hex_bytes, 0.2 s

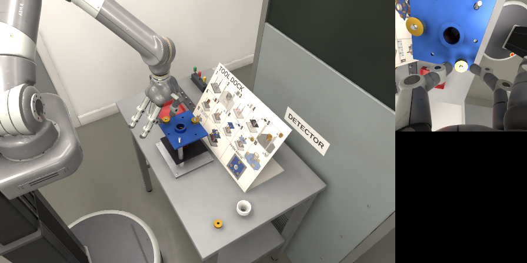R -121 779 762, 0 100 0, -76 0 -65, 33, tips 0 -29 176, 30 118 162, 0 27 178, -30 125 157. Base. Camera 1792, 0 75 66, 100 1 0

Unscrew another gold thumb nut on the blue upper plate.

7FB7FC8348057FFD77C7A800800800800800800800800800800800800800800800
